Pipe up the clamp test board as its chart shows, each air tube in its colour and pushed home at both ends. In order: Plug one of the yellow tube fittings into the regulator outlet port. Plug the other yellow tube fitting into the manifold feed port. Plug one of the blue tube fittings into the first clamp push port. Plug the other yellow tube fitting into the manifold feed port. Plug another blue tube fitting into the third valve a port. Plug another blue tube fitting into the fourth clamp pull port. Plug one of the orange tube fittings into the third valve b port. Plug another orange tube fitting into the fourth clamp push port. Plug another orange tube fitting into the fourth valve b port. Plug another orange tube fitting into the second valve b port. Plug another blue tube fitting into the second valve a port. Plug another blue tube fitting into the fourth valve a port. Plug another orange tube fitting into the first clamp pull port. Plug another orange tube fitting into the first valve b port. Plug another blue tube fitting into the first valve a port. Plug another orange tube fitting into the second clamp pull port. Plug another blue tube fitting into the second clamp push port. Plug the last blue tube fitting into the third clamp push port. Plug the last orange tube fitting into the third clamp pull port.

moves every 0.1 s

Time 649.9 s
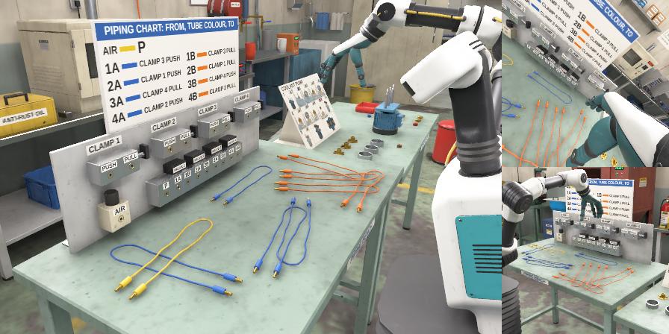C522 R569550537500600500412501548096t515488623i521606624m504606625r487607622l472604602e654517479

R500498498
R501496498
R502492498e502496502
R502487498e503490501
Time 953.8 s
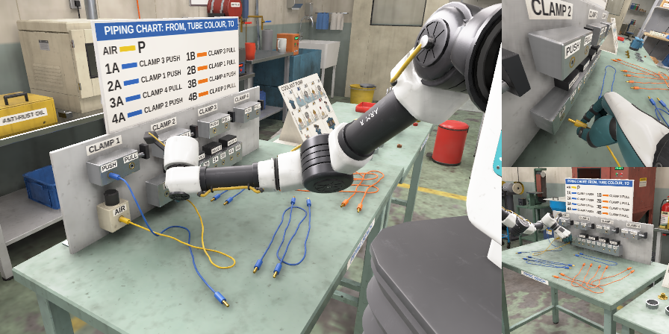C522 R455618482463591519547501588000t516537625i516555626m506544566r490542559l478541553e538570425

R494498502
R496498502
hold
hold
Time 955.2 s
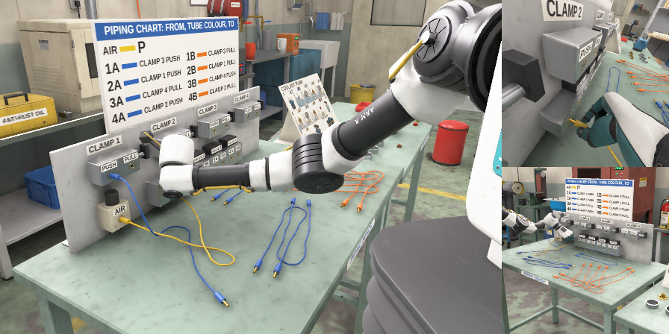C522 R452618484462591518545501589000t516537625i516555626m506544566r490542559l478541553e534570423

hold
Rt501509497i501492497
Rt501510497i501491497m500500498r499500498l501500499
Rr499501498
Rm500500497r500501498l500501498
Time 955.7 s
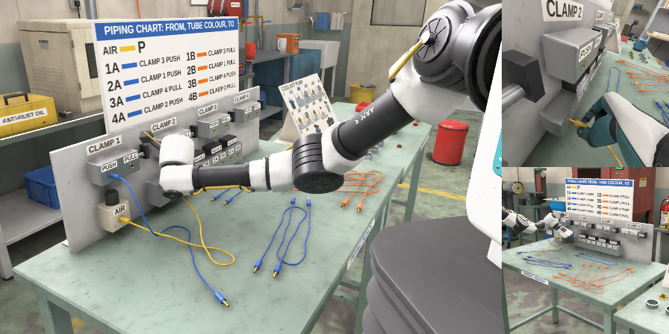C522 R452618484462591518545501589000t516538624i516555626m506545565r490542558l479541552e534570423

R500498499r500501498
R499498500
R498498500
R498497500
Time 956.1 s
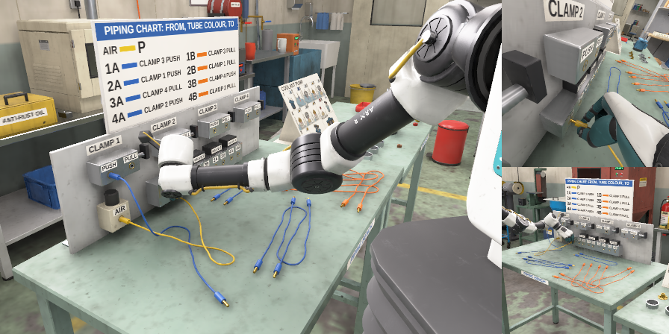C522 R451618485462591518546501589000t516538624i516555626m506544563r490543556l478542551e533569422

R498497500
Rt503511496i502488496
R498498499t503513495i502486495m500501500
Rt504515495i503484494
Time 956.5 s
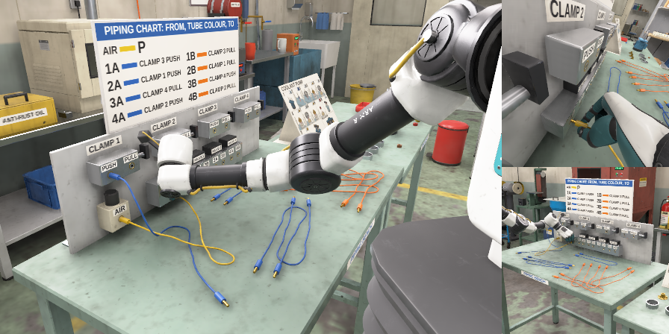C522 R451618485463591518546501589000t515538624i516555626m506545563r490543556l478542551e532569422

Rt503517494i503482493
Rt504518493i504480491
Rt503519492i504479491
Rt505527488i506472486
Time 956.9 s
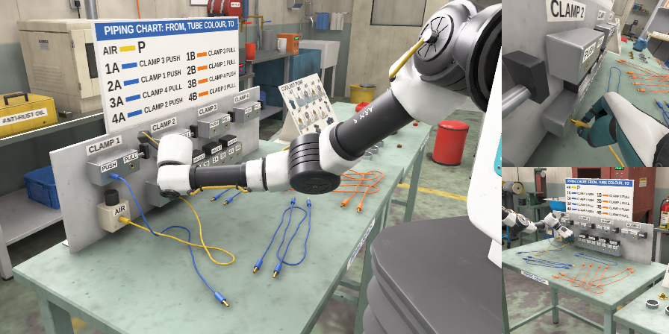C522 R451618485463591518546501589000t516539624i516554626m506545563r490543556l478542551e532569422

Rt504529486i506471484
Ri506470484
R498497500
hold
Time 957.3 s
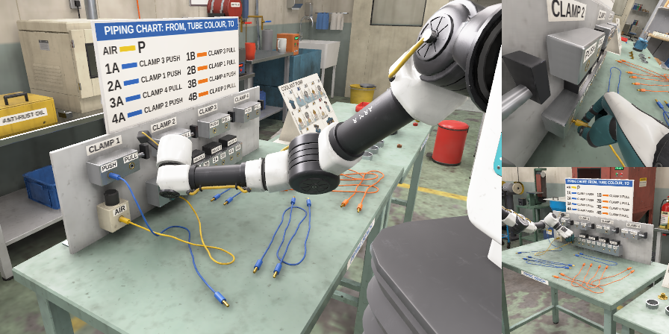C522 R450618485463591518546501589000t516540624i516554626m506545563r490543556l478542551e532569422

R497496500
R496496500
R496496500
R496496500
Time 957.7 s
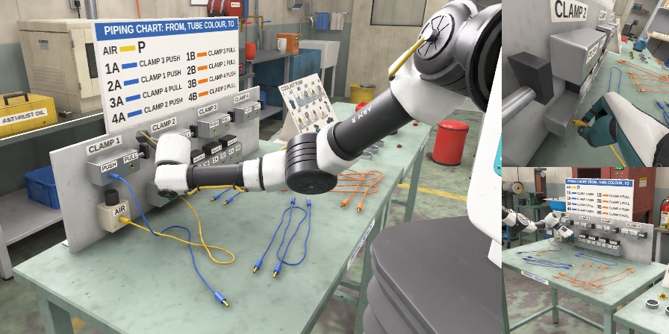C522 R450618485463591518546501589000t516540624i516554626m506545563r490543556l478542551e531569421

R495496500
hold
hold
hold
Rt506532483i507465480
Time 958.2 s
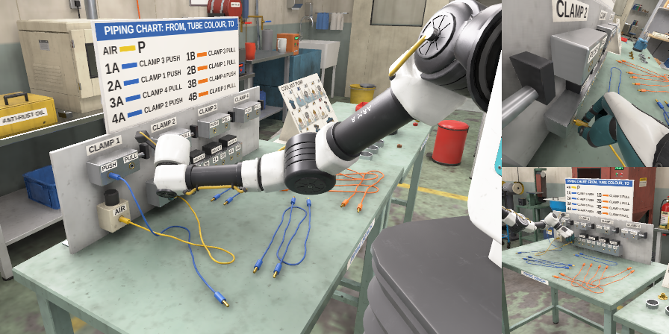C522 R450618485463591518546501589000t515540624i516554626m506545563r490543556l478542551e530569421

Rt506533482i508464479
R495495500i508464478
R494495500
R494495501
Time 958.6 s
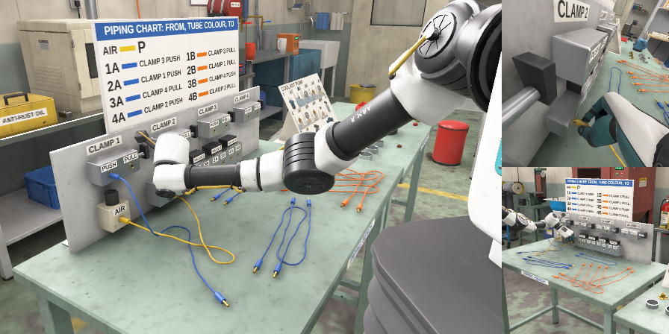C522 R449618485463591518546501589000t515540623i516554626m506545563r490543556l478542551e529569420

R494495502
R493495502t507533482
R492495502
R492494502
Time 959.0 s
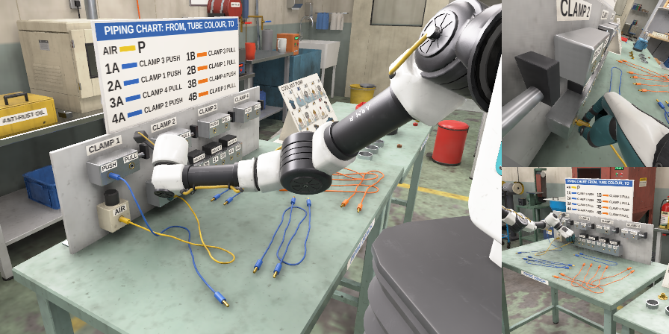C522 R449619486464591518546501589000t514541623i516553625m506545563r490543556l478542551e528568420

R492494502
hold
hold
Rt506532482
hold
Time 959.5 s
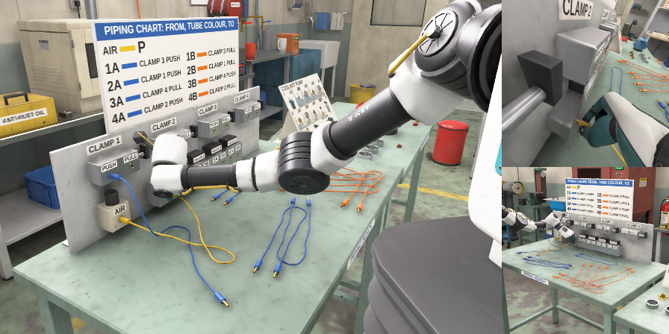C522 R448619486463591518546501589000t513542623i516553625m506545563r490543556l478542551e527568419

hold
R496493500t506527487i506470483m500500499
R498493500t506523490i506473486
R500493500t506520491i505476488
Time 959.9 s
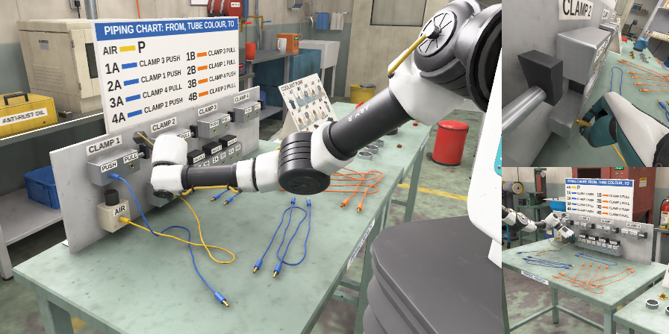C522 R448619486463591518546501589000t513542623i516553625m506545563r490543556l478542551e527568419

R501494499t505518492i505478489
R501494499t504518493i504479491
Rt503516493i504480491
Rt503516494i504481492
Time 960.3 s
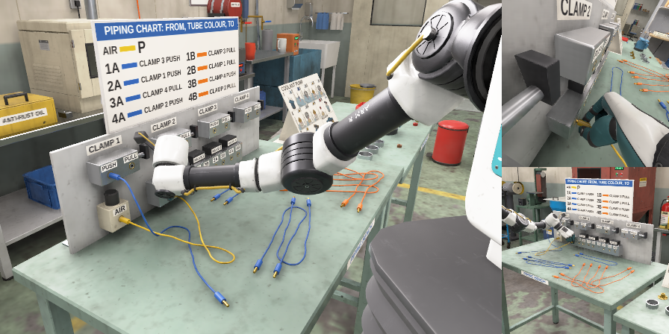C522 R448619486463591518546501589000t514541623i516553626m506545562r490543556l478542551e529569420

R500494500t503515494
Ri504482492
Rt502508497i502491496
Rt500501500i500501500
Rt500498500i500502500
Rt500496500i499504500
Rt501490500i499509499m500500502r500499502l500499501
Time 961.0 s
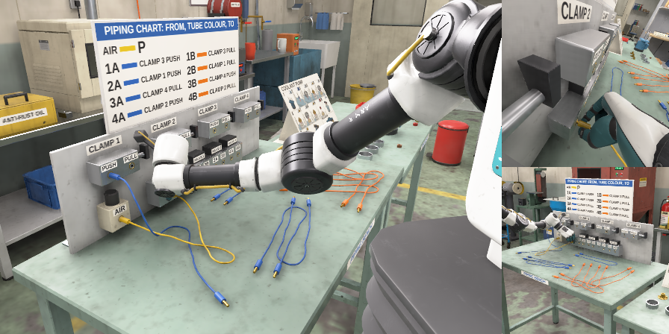C522 R448618486462591518546501589000t513537624i516558626m506545562r490543556l478542551e529568420

Rt502489500i499510499m500497504r500500504l501498505
Rt502491500i499509499m500499505r500499504l500499503
Rt501497500i500503500m500499507r500497504l501499505
Rt500501500i500499500m500500506r500498504l500499504
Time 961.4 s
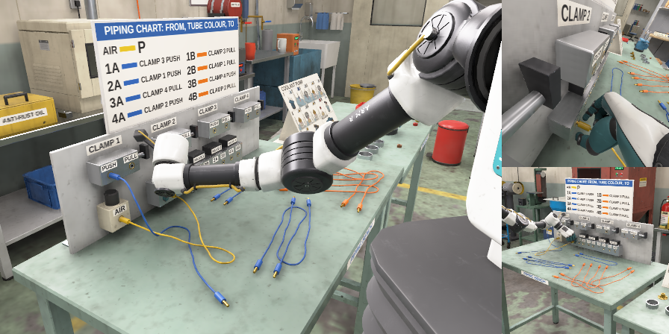C522 R448618486462591518545501589014t515527624i515568625m506544568r490541561l478540555e529568420

Rt500502501m500501504r500498504
R502498498501501502500m500500502r500500502l500499502
R504498497502503504500m500500502r500500502
R505498496503504506500l501500501
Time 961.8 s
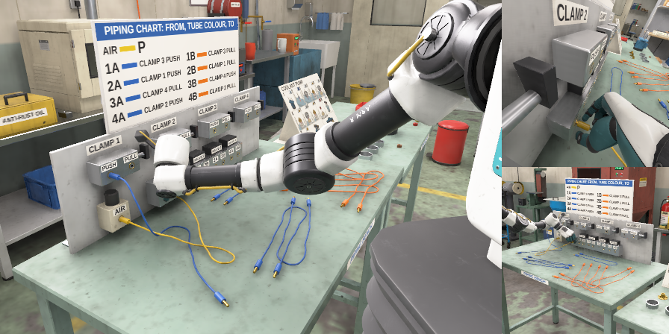C522 R449618486460590520547501588011t515529625i515566625m507543572r490540564l478539559e530569421

R505497496504504506500m500500502
R505498496503503505500r500500501
hold
hold
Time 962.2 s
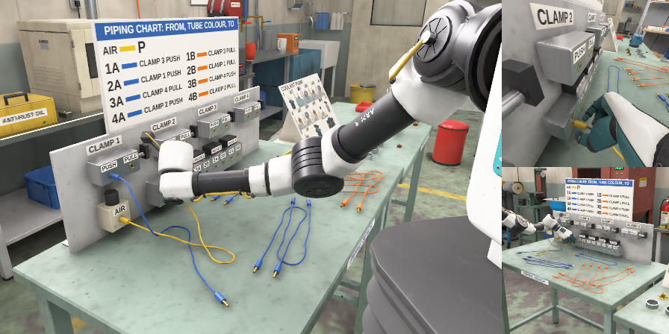C522 R450618485455586525551501586011t515529625i515566625m507543574r490540566l479539559e534571421

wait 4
R501498500
hold
hold
hold
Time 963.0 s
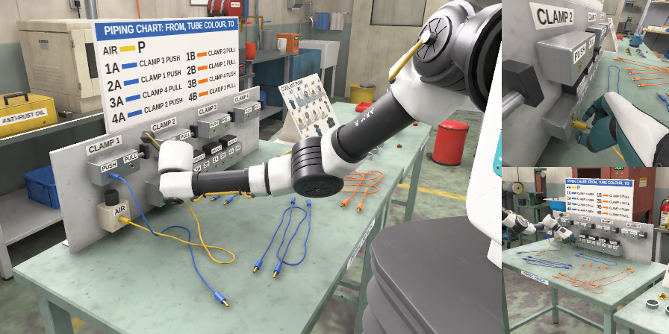C522 R450618485456586525551501586011t515529625i515566625m507543574r490540566l479539559e534571421

R501496499
R501495498
hold
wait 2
Rt500506500i500497501
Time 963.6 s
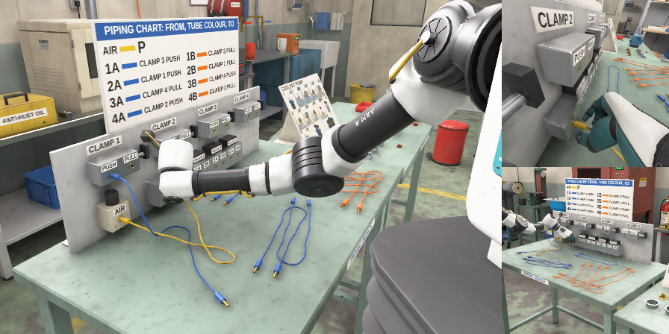C522 R450617485455586525551501586011t515529625i515566625m507543574r490540566l479539559e534571421

hold
Rt500506499i500496500
Rt500506500i501493500
Rt500505500
